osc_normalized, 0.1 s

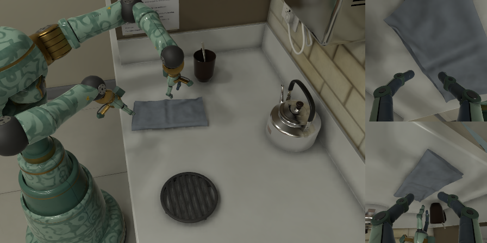R 340 158 108, 14 54 -83, -97 26 0, 28, tips 0 -20 97, 0 19 97. L 397 325 82, -10 18 -98, 1 -98 -18, 28, tips 0 20 97, 0 -19 97. Camera 898 -394 868, -37 57 -73, 84 54 0

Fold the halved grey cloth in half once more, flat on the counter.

[0.054, -0.109, 0.020, -0.014, 0.012, -0.011, 0.33, 0.000, 0.000, 0.000, 0.000, 0.000, 0.000, -0.051, -0.074, -0.016, -0.012, 0.043, -0.150, 0.32, 0.000, 0.000, 0.000, 0.000, 0.000, 0.000]
